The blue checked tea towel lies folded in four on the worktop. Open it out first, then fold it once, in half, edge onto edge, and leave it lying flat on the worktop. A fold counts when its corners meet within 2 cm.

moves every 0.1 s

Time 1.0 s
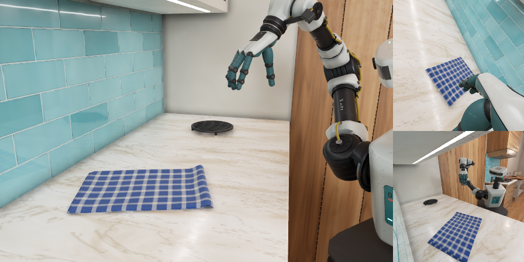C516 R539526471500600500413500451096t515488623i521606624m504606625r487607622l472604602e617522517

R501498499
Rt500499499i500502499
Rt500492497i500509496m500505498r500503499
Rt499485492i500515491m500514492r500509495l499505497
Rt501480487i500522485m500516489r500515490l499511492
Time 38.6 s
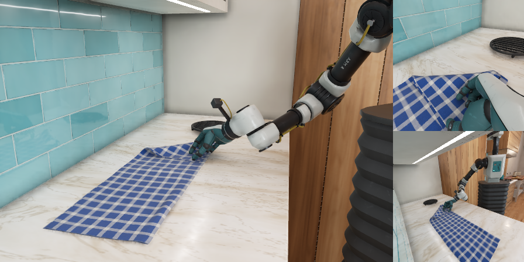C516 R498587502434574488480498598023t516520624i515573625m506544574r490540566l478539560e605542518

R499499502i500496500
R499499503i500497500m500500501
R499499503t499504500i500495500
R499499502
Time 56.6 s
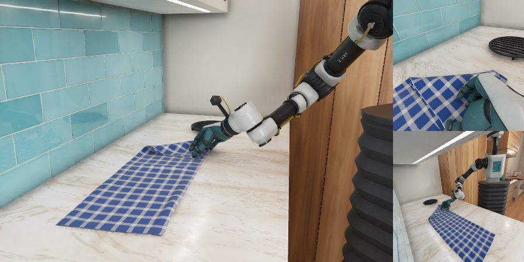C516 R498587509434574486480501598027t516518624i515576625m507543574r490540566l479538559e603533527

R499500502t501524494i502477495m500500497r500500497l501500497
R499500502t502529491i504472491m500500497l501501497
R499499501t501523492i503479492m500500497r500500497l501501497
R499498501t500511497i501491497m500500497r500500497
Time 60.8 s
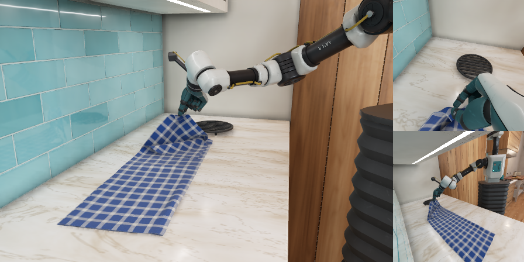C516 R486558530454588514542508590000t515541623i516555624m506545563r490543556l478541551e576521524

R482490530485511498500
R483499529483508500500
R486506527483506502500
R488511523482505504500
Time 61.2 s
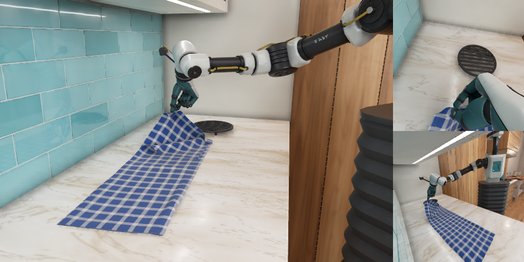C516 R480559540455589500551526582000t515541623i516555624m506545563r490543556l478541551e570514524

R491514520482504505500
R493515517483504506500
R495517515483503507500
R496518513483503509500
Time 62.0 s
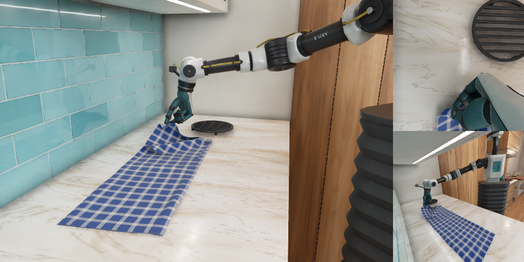C516 R473575551435567464546573551000t515541623i516555624m506545563r490543556l478541551e569510526

R500518505486504512500
R501517503488505512500
R502515502490505511500
R503508501495504507500
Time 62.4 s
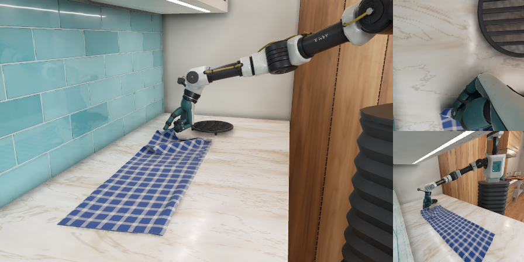C516 R472582554423549459536586536000t515541623i516555624m506545563r490543556l478541551e570512525

hold
hold
hold
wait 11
Rt502510496i502491496m500500502r500499502l500499501
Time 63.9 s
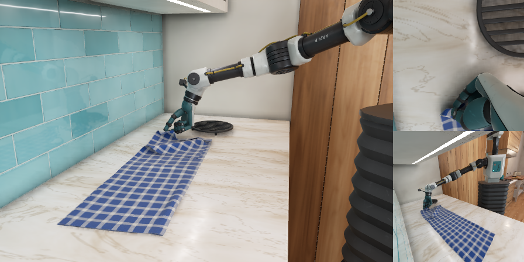C516 R472582554422548460536587535000t515541623i516555624m506545563r490543556l478541551e571512526

Rt501497500i500502500m500499507r500496504l501499503
Rt500489501i498510501m500499506r500498508l501498507
Rt500487501i498511501m500499508r500499507l500499504
hold
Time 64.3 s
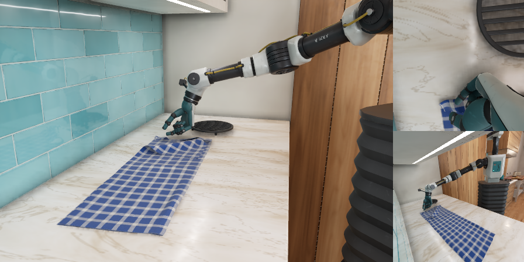C516 R472582554422548460536587535009t515530624i515564625m506543572r490540564l478539557e571512526

Rt500496501r500500502l500500502
Rr500500502
R503496498t500494500i500506500m500500501r500500501
R509492501500500499500t500493500i500508501l501500501
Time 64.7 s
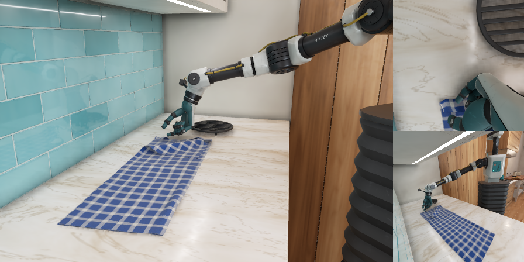C516 R472582554422548460536587535016t515525625i515569625m506543574r490540566l478539559e571512526

R515487505499500499500
R518482507496501498500i500503500
R518480507493501496500l500500501
R517475506490501495500
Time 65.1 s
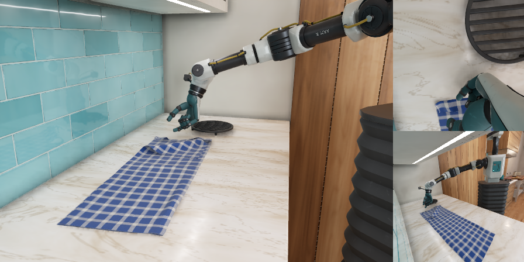C516 R478576557424549458540587529023t515521625i515573625m506543574r490540566l479539559e573501531

R516472504489500496500
R511478502
R507489499497499499500
hold
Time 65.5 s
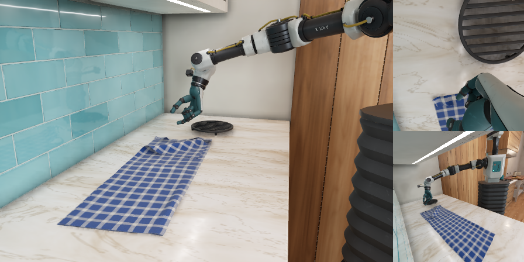C516 R481570559425547453542588521023t515521625i515573625m506543574r490540566l479539560e572495532

hold
hold
hold
R505497491503495496500t500498500i500502500
R506496485507489493500
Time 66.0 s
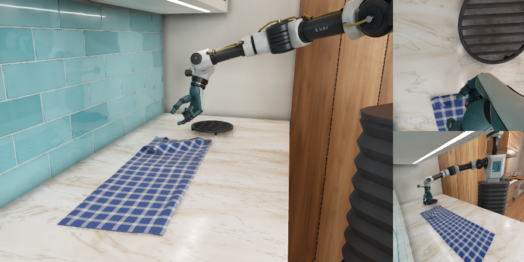C516 R482570557429551451544586525024t515520625i515574625m506543574r490540566l479539560e572496532

R506495482509486491500
R506495482510486490500
R506495482510486490500
R506496482510486491500
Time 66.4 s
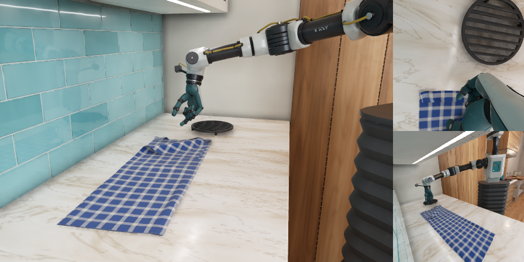C516 R484570551447566447548575545025t515519625i515575625m506543574r490540566l479539560e571497531

R507496481510486492500
R507496481510486492500
R507496481511487492500
R506496480511487492500
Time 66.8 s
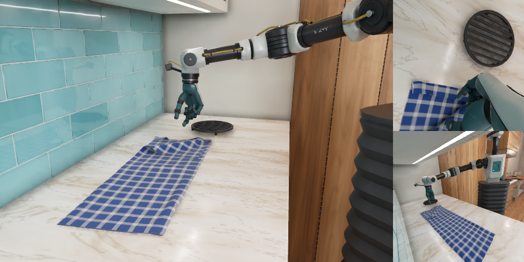C516 R486570545463577448546564562026t515519625i515575625m506543574r490540566l479539560e570500529

R506497480511486492500
R506497479510486493500
R507497478511485493500
R507497479511485494500
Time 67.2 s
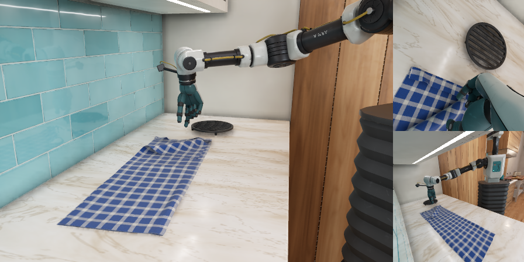C516 R488569537482588455538548579026t515519625i515575625m506543574r490540566l479539560e569507527

R507497478511485494500
R507497478510485495500
R508498477510485496500
R508498477510485496500
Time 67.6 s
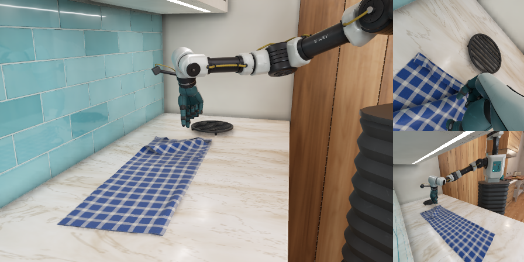C516 R491569528498595468520531593026t515519625i515575625m506543574r490540566l479539560e570514524

R508498476510484497500
R508498475510483497500
R508498475509483498500
R508499474509483499500
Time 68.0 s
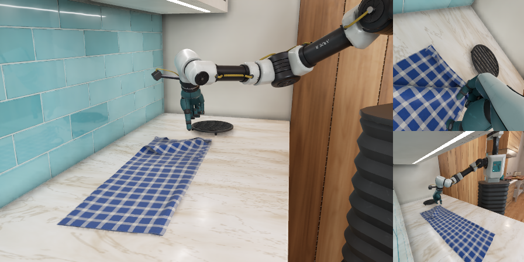C516 R494569519507598482499518598026t515519625i515575625m506543574r490540566l479539560e571521520

R509499474509483499500
R510499473508483499500
R509498472508483500500
R509499473507484501500
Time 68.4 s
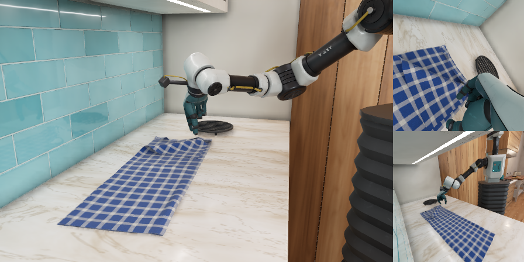C516 R498569509510599496475506597026t515519625i515575625m506543574r490540566l479539560e574531515

R506499481505490501500
R503499492
hold
hold
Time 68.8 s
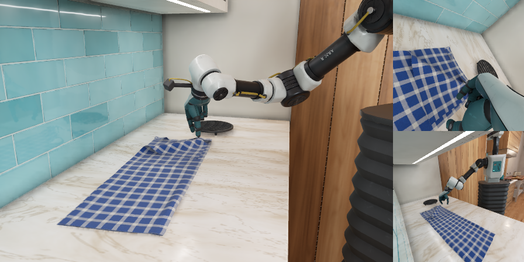C516 R499569506510600500469503595026t515519625i515575625m506543574r490540566l479539560e576535512

hold
hold
hold
R502498499
hold
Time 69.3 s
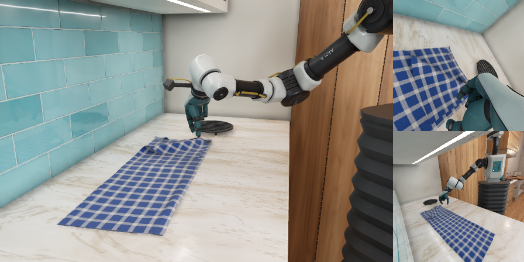C516 R499569506510600500469503595026t515519625i515575625m506543574r490540566l479539560e576535513

hold
hold
R499513502502498499500
R497527505504498499500
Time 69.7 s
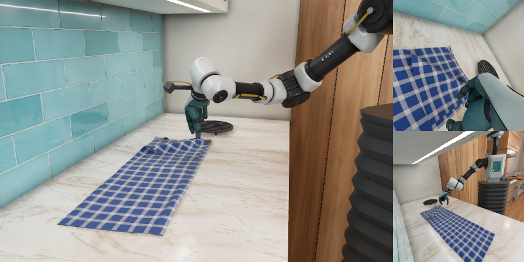C516 R499573507511599501468502595026t515519625i515575625m506543574r490540566l479539560e576536512

R497535505504502496500
R497532503504508493500
R498527500504510491500
R499521499503508492500
